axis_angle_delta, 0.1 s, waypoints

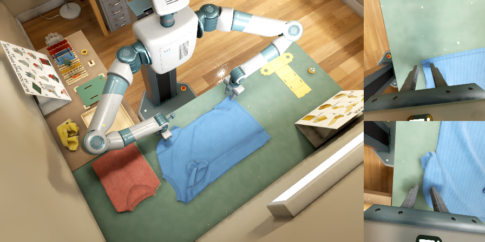R 374 -257 32, 0 1 -100, 100 3 0, 41. L 374 240 33, -1 0 -100, 100 8 0, 41. Base. Camera 794 -418 1452, -29 20 -94, 55 83 1

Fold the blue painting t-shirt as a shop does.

right position: -0.1 -0.2 -1.8; rotation: 0.09 -0.66 -0.75 0.4
left position: 0.0 0.0 -1.8; rotation: -0.47 -0.88 0.10 0.2
base: 0.0 0.0 0.0
